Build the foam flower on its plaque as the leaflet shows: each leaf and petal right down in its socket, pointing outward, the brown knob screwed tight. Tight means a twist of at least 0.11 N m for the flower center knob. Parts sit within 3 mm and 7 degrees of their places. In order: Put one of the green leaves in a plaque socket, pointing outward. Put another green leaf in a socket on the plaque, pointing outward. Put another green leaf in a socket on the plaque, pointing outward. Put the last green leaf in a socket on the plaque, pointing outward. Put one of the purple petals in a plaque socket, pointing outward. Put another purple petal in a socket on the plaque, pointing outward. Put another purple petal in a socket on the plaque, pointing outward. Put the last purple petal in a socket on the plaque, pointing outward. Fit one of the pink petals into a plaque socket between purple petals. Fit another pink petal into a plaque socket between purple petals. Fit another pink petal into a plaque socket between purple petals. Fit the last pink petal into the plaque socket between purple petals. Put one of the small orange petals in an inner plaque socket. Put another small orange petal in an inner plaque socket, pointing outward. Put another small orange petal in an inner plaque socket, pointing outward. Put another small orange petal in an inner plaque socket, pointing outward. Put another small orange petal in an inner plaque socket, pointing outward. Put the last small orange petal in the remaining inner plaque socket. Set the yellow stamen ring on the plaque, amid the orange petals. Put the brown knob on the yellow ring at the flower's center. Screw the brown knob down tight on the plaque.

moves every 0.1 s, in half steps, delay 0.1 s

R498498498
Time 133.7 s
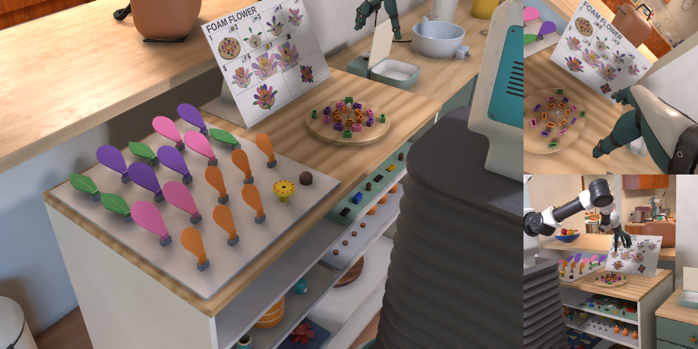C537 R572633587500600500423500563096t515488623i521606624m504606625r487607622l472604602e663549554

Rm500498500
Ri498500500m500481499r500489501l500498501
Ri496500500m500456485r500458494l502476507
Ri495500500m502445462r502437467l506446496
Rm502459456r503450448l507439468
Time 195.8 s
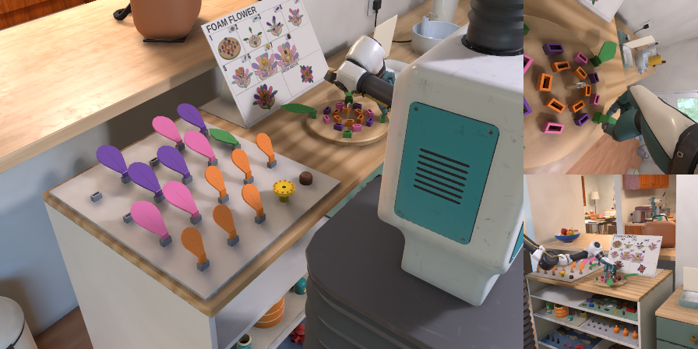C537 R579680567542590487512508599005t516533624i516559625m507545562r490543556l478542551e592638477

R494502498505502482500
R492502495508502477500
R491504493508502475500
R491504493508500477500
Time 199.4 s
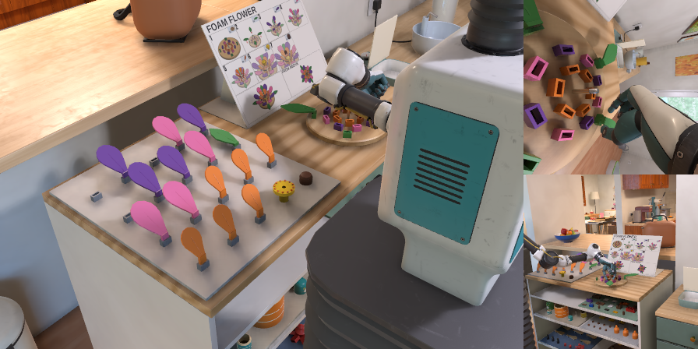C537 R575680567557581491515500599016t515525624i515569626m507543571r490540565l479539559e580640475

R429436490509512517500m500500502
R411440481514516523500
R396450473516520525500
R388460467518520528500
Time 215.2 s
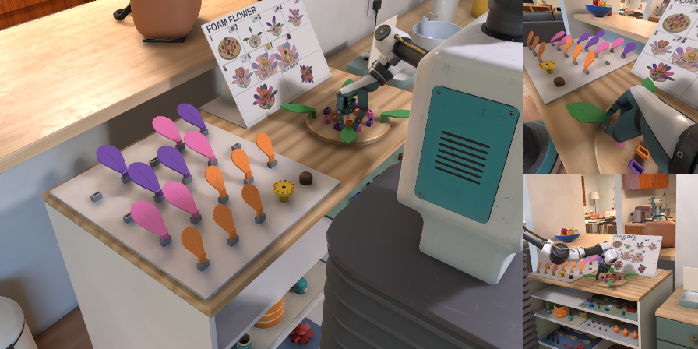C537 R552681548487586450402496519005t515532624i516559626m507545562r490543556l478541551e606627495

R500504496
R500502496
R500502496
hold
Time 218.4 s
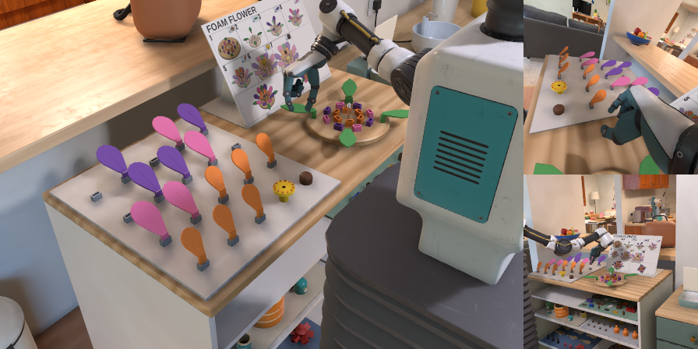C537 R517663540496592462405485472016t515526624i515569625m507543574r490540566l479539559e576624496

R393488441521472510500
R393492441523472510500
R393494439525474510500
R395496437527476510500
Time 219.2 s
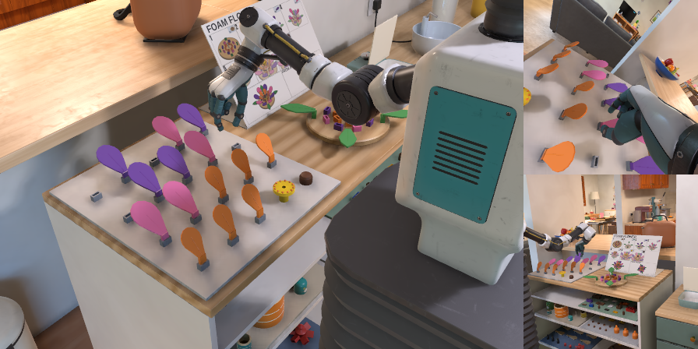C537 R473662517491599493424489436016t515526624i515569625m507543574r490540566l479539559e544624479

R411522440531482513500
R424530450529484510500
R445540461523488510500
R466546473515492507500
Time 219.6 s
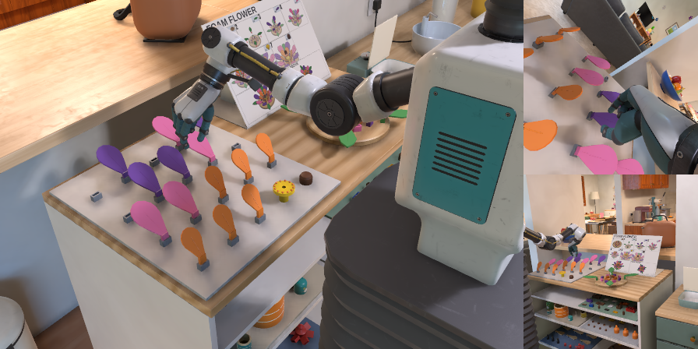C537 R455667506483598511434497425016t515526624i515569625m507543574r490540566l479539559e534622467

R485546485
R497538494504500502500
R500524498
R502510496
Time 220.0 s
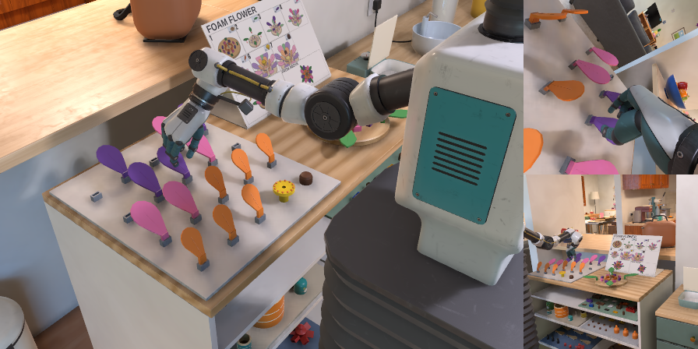C537 R450676503479596517437500423016t515526624i515569625m507543574r490540566l479539559e532622464

hold
hold
hold
hold
R502504498
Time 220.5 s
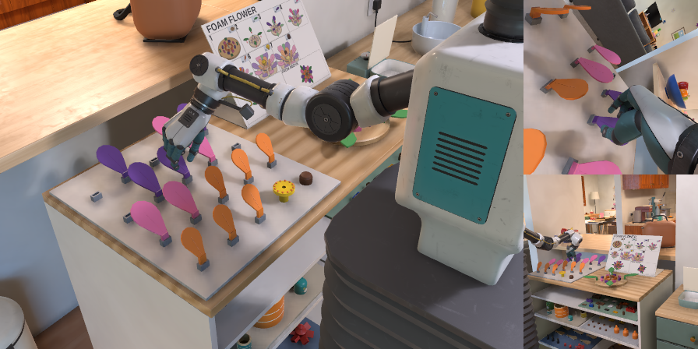C537 R450678503479596518437500423016t515526624i515569625m507543574r490540566l479539559e532623464

R504514496
R504522496
R502528496
R500522498
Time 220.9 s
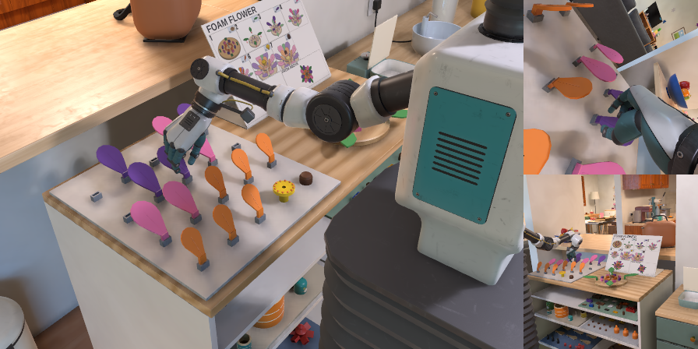C537 R450681503479596518436500423016t515526624i515569625m507543574r490540566l479539559e532623464

R500514498
R500508498
R502504496
hold
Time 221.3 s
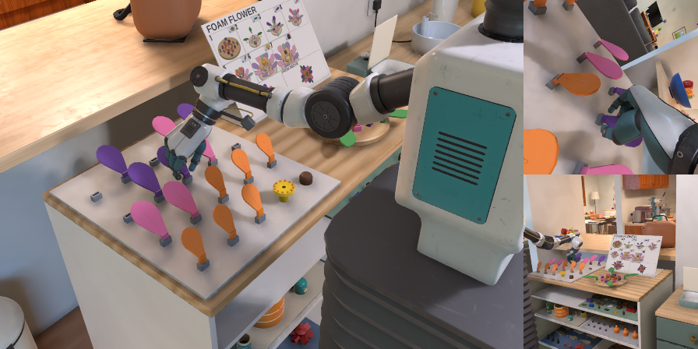C537 R450685503479596518436500423016t515526624i515569625m507543574r490540566l479539559e532622465

hold
hold
Rt500504500i500496500
hold
Ri500495500
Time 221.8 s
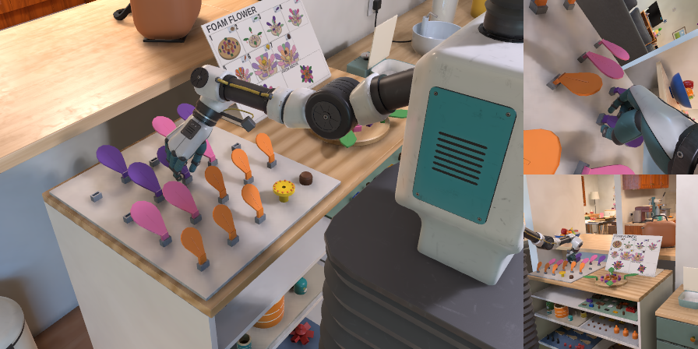C537 R451685503479596518436500423015t515526624i515568625m507543574r490540566l479539559e532622465

R500496498t500503500i501495500
Rt500503500i501495500
Rt500503500i501495500
Rt500499500i500495500
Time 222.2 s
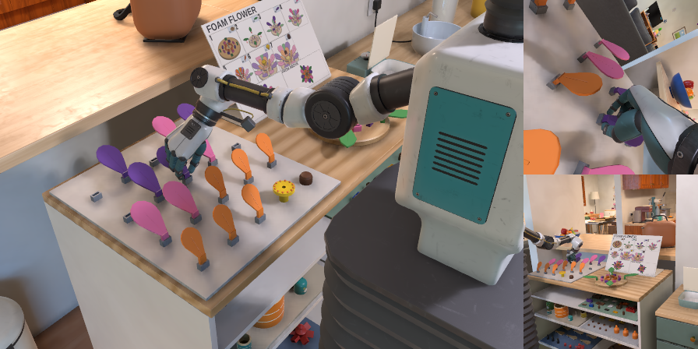C537 R450685503479596518437500423007t515530624i516562625m507543574r490540566l479539559e532622465

Rt500503499i500496499
Rt500508498i501493497m500500497r500500497l500500498
Rt500511497i501492497l501500497
Rt500512497i501491497m500500497r500500497
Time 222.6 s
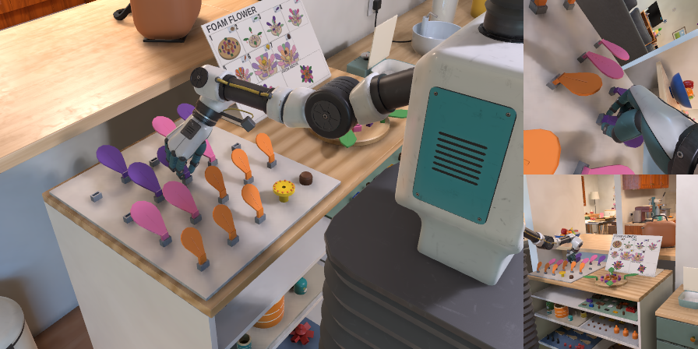C537 R450685503479596518437500423006t515530624i516559626m507543574r490540566l479539559e532622465

Rm500500497r500500497l501501498
Ri502490497m500500497r500500497l501500498
Rm500500497r500500497l500500498
Rm500500497r500500497l500500498
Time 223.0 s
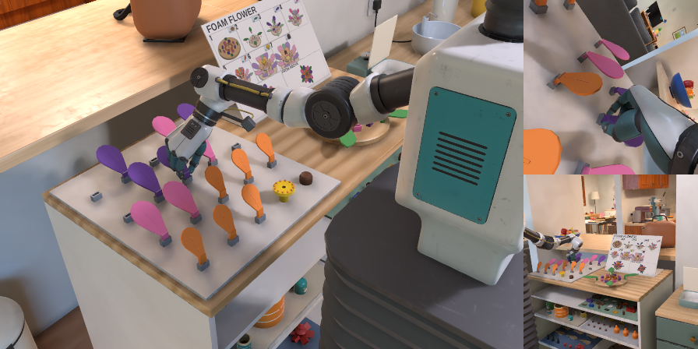C537 R451685503479596518436500423004t516532624i516559625m507544570r490540561l479540556e532622465

Rm500500497l500500498
R500494496
R500492496m500500497r500501498l500501498
R500488496
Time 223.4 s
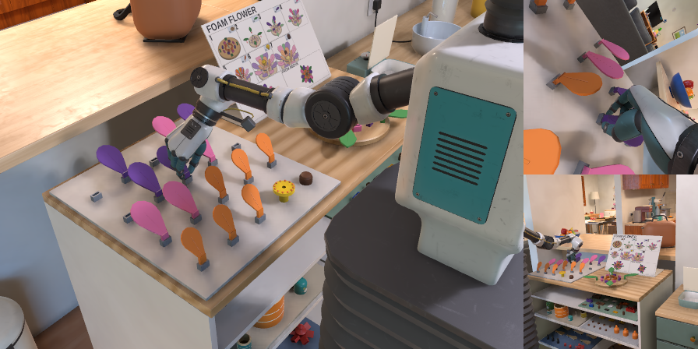C537 R450685503479596518436500423004t516532624i516559625m507544566r490540559l479540553e532622465

R502484496
R502480496m500501498r499501499l500501499
R502478496
R502474498t501507498i501493497r499501499
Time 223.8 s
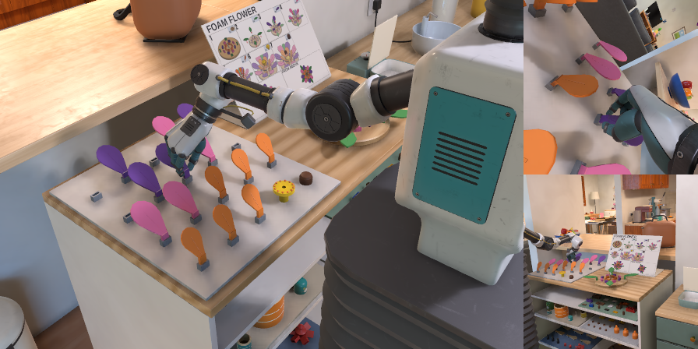C537 R451683503479596518436500423004t515532624i516559625m507544564r490541557l478541552e532623464

R502474498r500502499
R500478498i500493498
hold
hold
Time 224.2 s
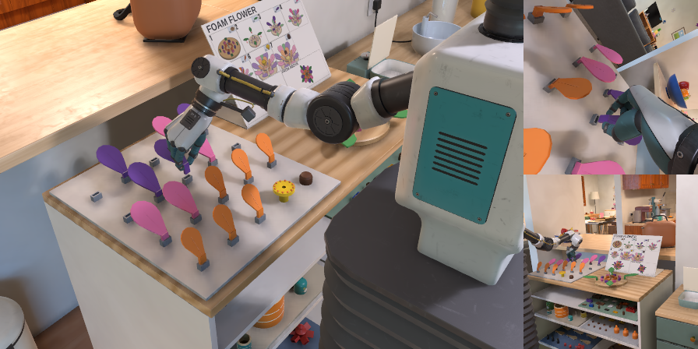C537 R451679503479596518436500423005t515532624i516559625m507545563r490543556l478542551e533624463

hold
R508478505496504500500
R519462512494508500500
R534458527490514499500
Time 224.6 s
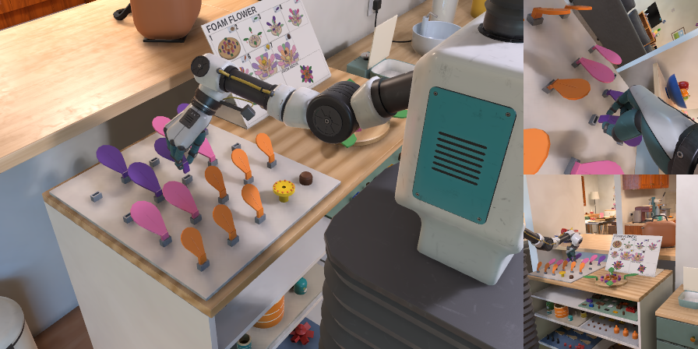C537 R451678503479596518436500423005t515532624i516560625m507545562r490543556l478542551e533624464

R549466538486520497500t501508498i501491497
R562468553482526497500t501510497i502490496
R571470560480532494500t501507498i501492497
R579476565482534495500t501508498
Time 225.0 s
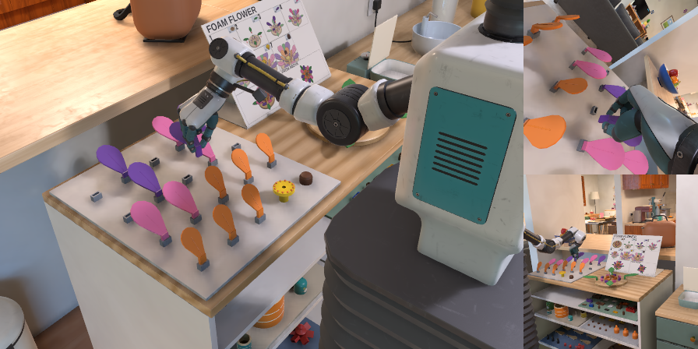C537 R460670511482598511426494433005t515532624i516559625m507545562r490543556l478542551e539628468

R583478567482536497500t501507498i501493498
R585482567484536497500
R589482570488536497500
R591482568490536495500
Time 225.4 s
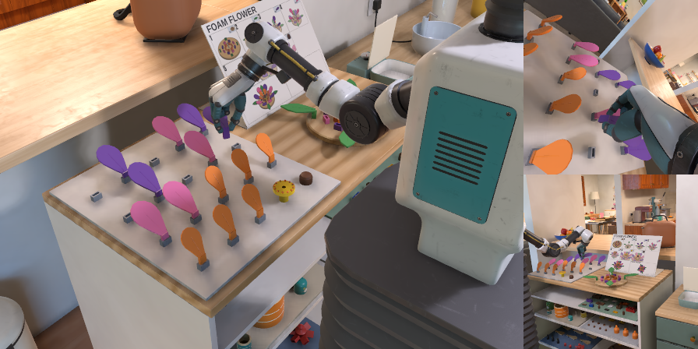C537 R474667523486599504414490451005t515532624i516559625m507545562r490543556l478542551e552632477

R591484566492536495500
R591484564494536496500
R591486564494536496500
R591484564496538496500
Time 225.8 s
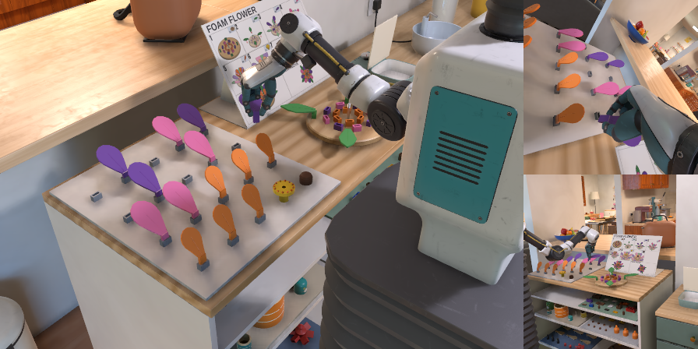C537 R492664537490599500404490474005t515532624i516559625m507545562r490543556l478542551e567635484

R589484560498538496500
R588486557502536496500
R588488557504536496500
R592490558504536496500
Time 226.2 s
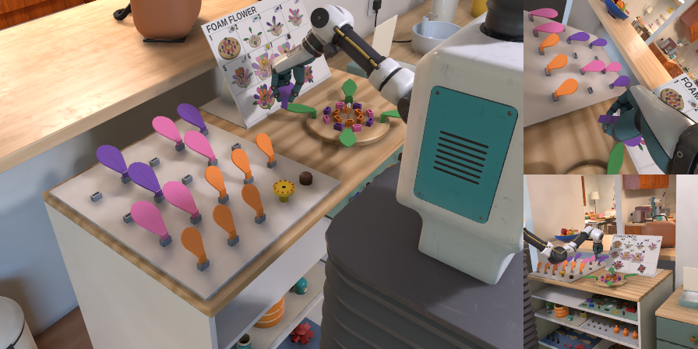C537 R512661551493600501400493503005t515532624i516559625m507545562r490543556l478542551e583634489

R596490556506536497500
R598490556508534497500
R598492556508534497500
R596496556510534497500
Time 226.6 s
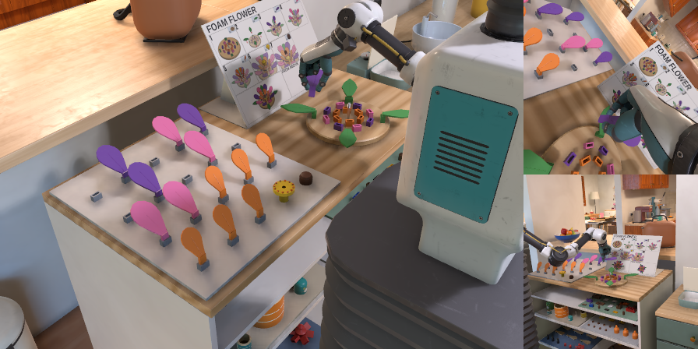C537 R531660564496600506404494528005t515532624i516559625m507545562r490543556l478542551e601632492

R596502556512532495500
R596508556514530495500
R594514554514528495500
R584526547512524497500
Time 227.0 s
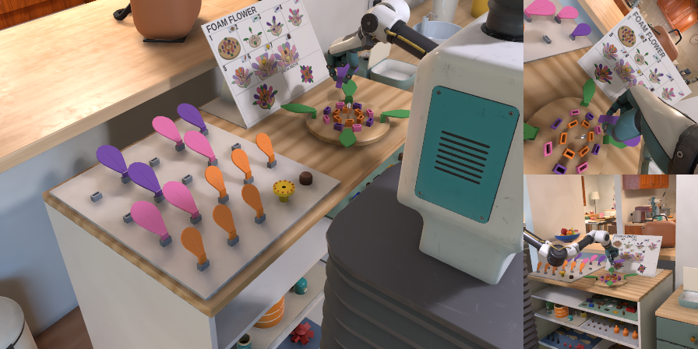C537 R548660575500599513411494546005t515532624i516559625m507545562r490543556l478542551e615626493

R565538534510518497500t501508498i501492498
R539548517508510499500
R516552505504504498500t501507498i501493498
R502544498
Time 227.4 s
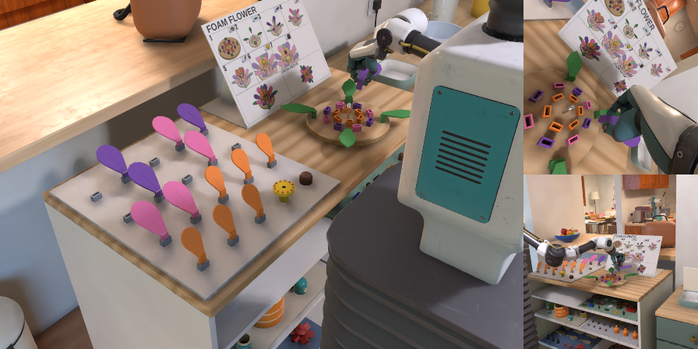C537 R564667584504598520419492558005t515532624i516559625m507545562r490543556l478542551e622625491

R498532498
R498516498
hold
hold
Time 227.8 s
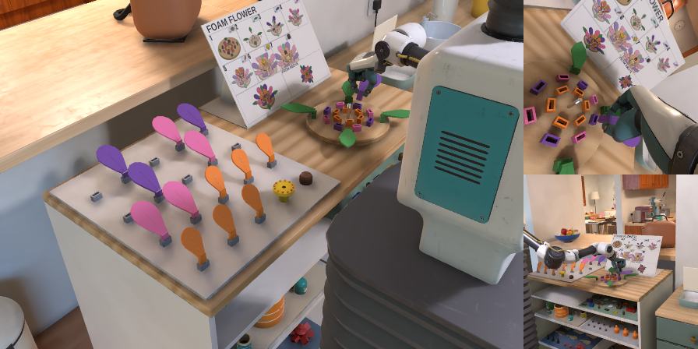C537 R565676585505598521419492559005t515532624i516559625m507545562r490543556l478542551e619628490

hold
hold
R497502494508494501500
R493508491514490501500
R495508492512492501500
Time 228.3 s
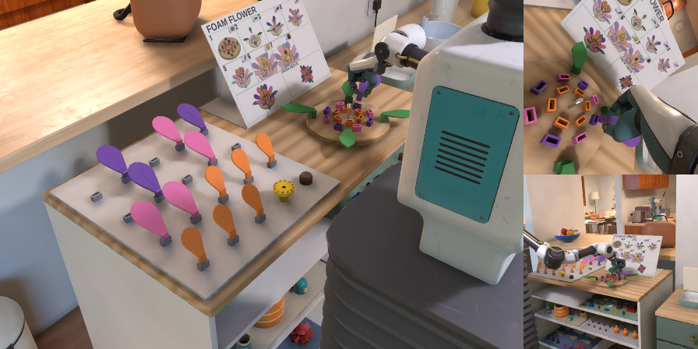C537 R565676584504597522419490557005t515532624i516559625m507545562r490543556l478542551e619629489

R496502496506496500500
R498500498
R498502498
R500502498
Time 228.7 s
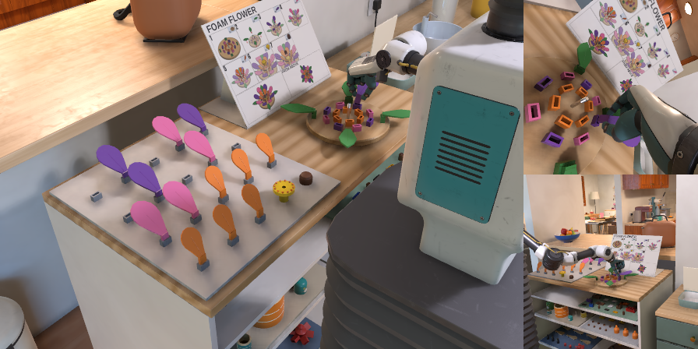C537 R564678584503596528417487554005t515532624i516559625m507545562r490543556l478542551e620630488

R500502498
R498500496502500496500
R497502494505500490500
R495502492509498485500t501507498i501491497
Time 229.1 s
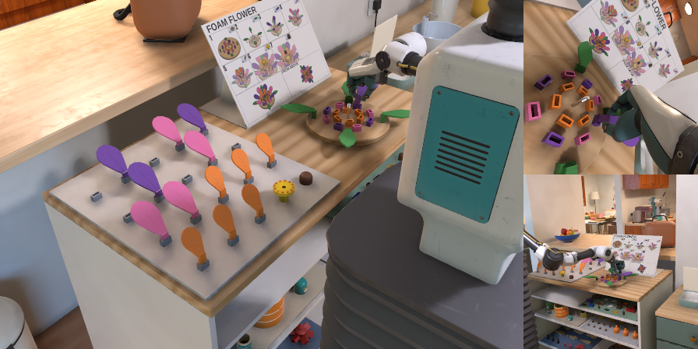C537 R564679584504596528416487553005t515533624i516560625m507545562r490543556l478542551e620630488

R491504491514498479500t501509498i502489497
R491506491514498477500t501511497i502488496
R491506491512500479500t502512496i502486495
R495506494509500485500t503514496i503484494
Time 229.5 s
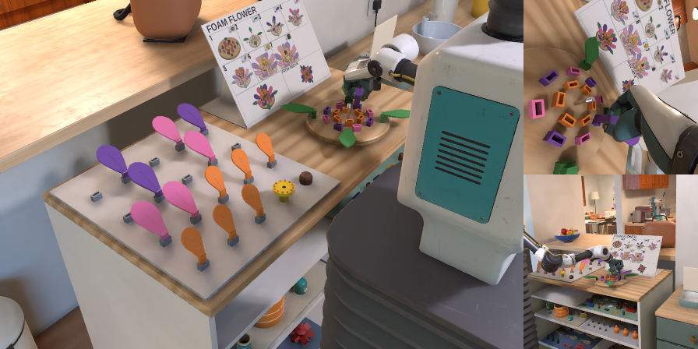C537 R563679583515592536415494552004t514533624i516559625m507545562r490543556l478542551e616634485

Rt503516495i503483494
R500504496
hold
hold
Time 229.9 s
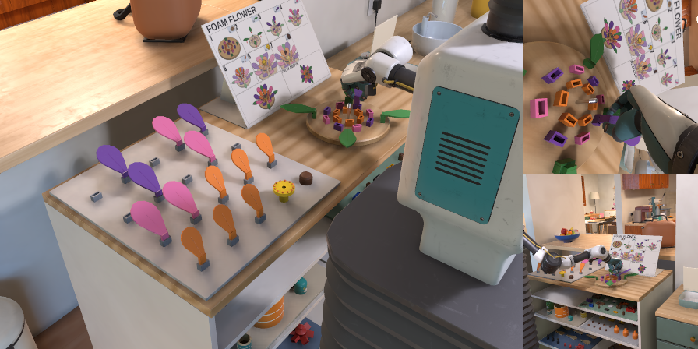C537 R562679583521589540414497551004t514533624i516558625m507545562r490543556l478542551e614636484

R500498496
R500490496498502502500
R504486498491504511500
R508484503486506521500t503514496i502486495
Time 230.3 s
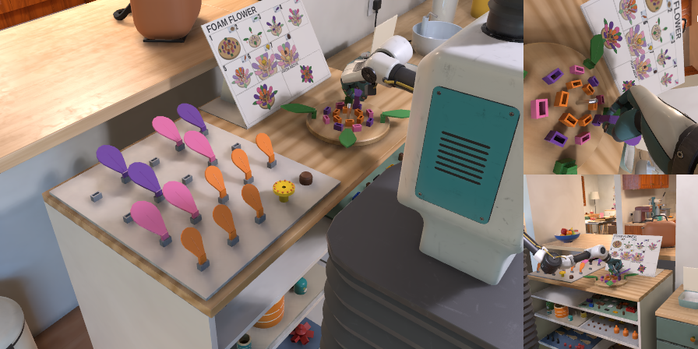C537 R562679583521590539415497552004t515533624i516559625m507545562r490543556l478542551e615636484

R510486505484506527500t502508498i501492497
R510490503484506527500t502506499i501494498
R508492503489504517500t501507498
R504494500495502508500
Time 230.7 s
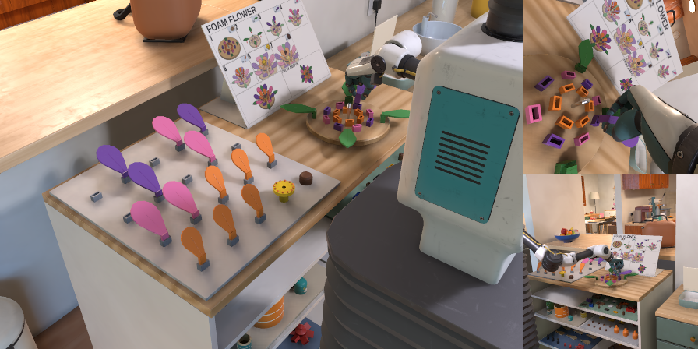C537 R564677583507595529418489556005t516532624i516559625m507545562r490543556l478542551e620631487

hold
R498496496
hold
hold
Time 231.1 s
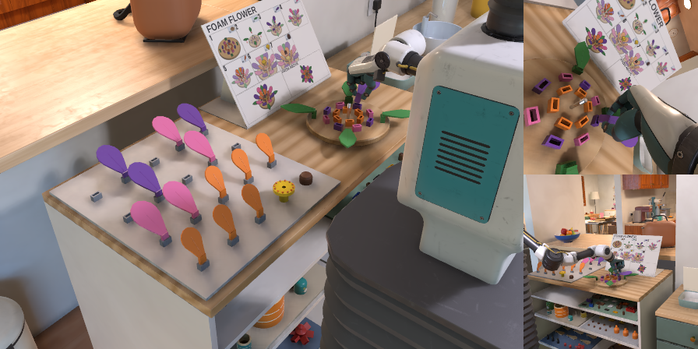C537 R564677584504596527419488557005t516533624i516559625m507545562r490543556l478542551e621630487

hold
R498498498509496493500
R496500500515494487500
R496502498513494489500
R498502498
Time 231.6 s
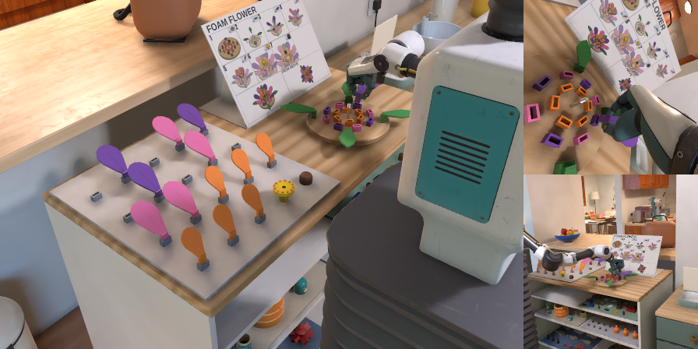C537 R564677584508594532417488555005t516533624i516559625m507545562r490543556l478542551e620631486

R502502498
R502502498
R500502498
R500500498500500498500
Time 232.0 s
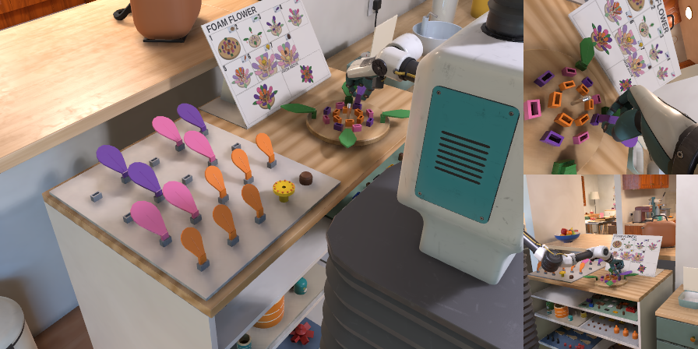C537 R564679584509593534416489553005t516533624i516559625m507545562r490543556l478542551e619632486

R498500496502500494500
R498500496507500491500
R495502494511498485500
R493502493514498481500
